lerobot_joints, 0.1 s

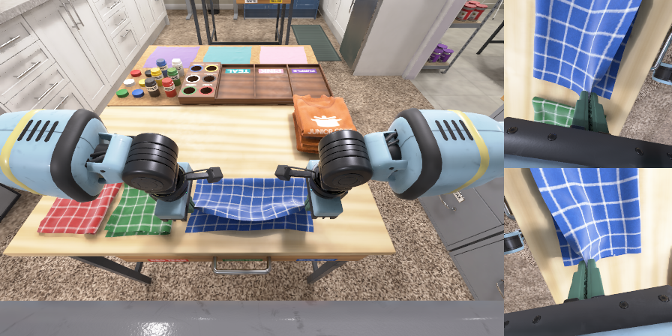R joints 118 39 -104 123 73 -78 -3, 427 -142 823, 13 0 -99, 99 0 13, 2. L joints 121 40 -108 125 73 -75 -2, 423 153 822, 14 0 -99, -99 0 -14, 2. Torso joints 378. Base. Head 0 53. Camera 199 0 1272, 61 0 -80, 0 -100 0
{"right_j1.pos": 117.6, "right_j2.pos": 39.0, "right_j3.pos": -103.6, "right_j4.pos": 123.4, "right_j5.pos": 73.0, "right_j6.pos": -78.0, "right_j7.pos": -3.1, "right_grip.pos": 2, "left_j1.pos": 121.0, "left_j2.pos": 40.5, "left_j3.pos": -107.9, "left_j4.pos": 125.1, "left_j5.pos": 73.3, "left_j6.pos": -75.1, "left_j7.pos": -2.2, "left_grip.pos": 2, "t1.pos": 378.2, "forward.pos": 0.0, "left.pos": 0.0, "turn_left.pos": 0.0, "pan.pos": 0.0, "tilt.pos": 52.8}

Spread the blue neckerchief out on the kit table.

{"right_j1.pos": 115.8, "right_j2.pos": 39.2, "right_j3.pos": -104.7, "right_j4.pos": 125.1, "right_j5.pos": 69.9, "right_j6.pos": -77.5, "right_j7.pos": -1.0, "right_grip.pos": 0, "left_j1.pos": 118.9, "left_j2.pos": 40.2, "left_j3.pos": -109.0, "left_j4.pos": 126.2, "left_j5.pos": 70.2, "left_j6.pos": -74.5, "left_j7.pos": -0.1, "left_grip.pos": 5, "t1.pos": 377.9, "forward.pos": 0.0, "left.pos": 0.0, "turn_left.pos": 0.0, "pan.pos": 0.0, "tilt.pos": 52.8}
